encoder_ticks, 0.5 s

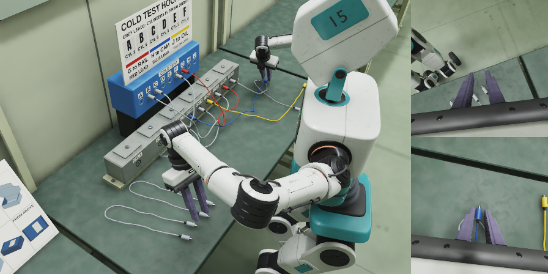R joints 65 91 -81 96 64 -85 114, 324 -657 34, -12 -43 -89, -97 26 1, 22. L joints 129 53 -125 101 -64 105 11, 371 347 200, -32 19 -93, 50 87 0, 27. Torso joints 305. Base. Camera 185 977 1103, 19 -71 -68, -96 -28 1
2790,3081,1129,3135,2777,1080,3347,22,3516,2647,622,3200,1315,3243,2170,27,305,0,0,2048

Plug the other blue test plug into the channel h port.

2770,3073,1115,3121,2770,1116,3357,22,3516,2647,622,3200,1315,3243,2170,27,305,0,0,2048
